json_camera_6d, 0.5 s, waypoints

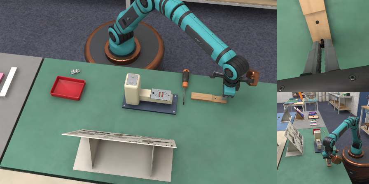R 411 21 1487, 1 55 84, 15 -83 54, 8. Camera 1295, -2 -55 -83
{"arm": {"position": [0.411, 0.021, 1.487], "rotation": [-0.988, -0.121, 0.096, 0.154, -0.827, 0.541], "gripper": 0.008}}

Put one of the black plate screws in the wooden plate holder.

{"arm": {"position": [0.412, 0.026, 1.492], "rotation": [-0.988, -0.119, 0.098, 0.153, -0.827, 0.541], "gripper": 0.007}}
